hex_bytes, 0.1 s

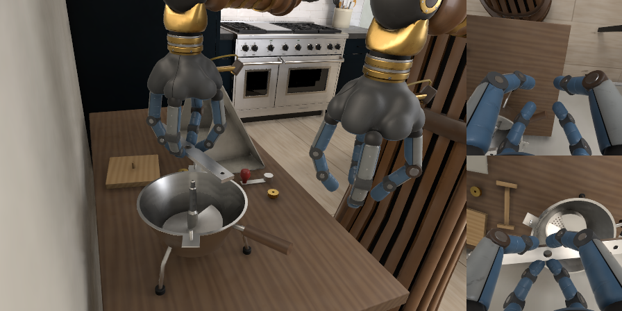R -74 297 595, 1 100 0, -21 0 -98, 29, tips 0 -25 176, 23 -6 175, -5 23 175, -22 10 175. L 216 291 466, 0 100 0, 95 0 -31, 49, tips 0 35 179, 34 0 179, 0 -34 179, -34 0 179. Camera 508, 3 47 88, 100 -6 0

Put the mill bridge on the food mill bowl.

82F84A7FF7FE7F58BCED5800800800800800800800800800800800800800800800800800800BF3800800800800800800800800800800800800
